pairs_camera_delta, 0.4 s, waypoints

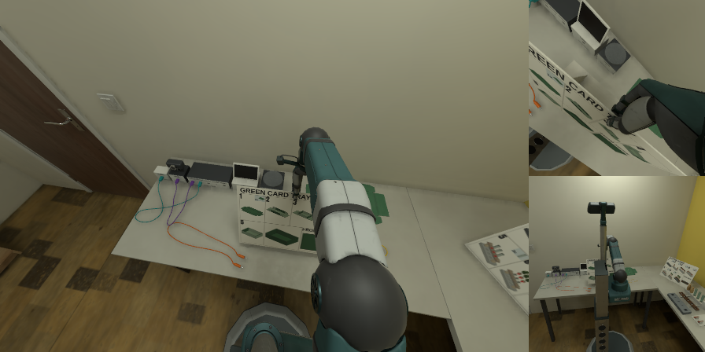R 113 71 655, -9 95 30, 12 -29 95, 0, tips 15 39 124, 21 52 125, 5 52 125. Base. Head 100 54. Camera 877, 0 -59 -81

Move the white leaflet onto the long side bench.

position x=+1 y=+0 z=-1 rotation rx=+0.1 ry=+0.3 rz=+0.1 thumb thumb_x=+4 thumb_y=+30 thumb_z=-15 index index_x=-2 index_y=-20 index_z=-10 middle middle_x=+0 middle_y=-11 middle_z=-6 | base forward=+115 left=+0 turn_left=+0.0
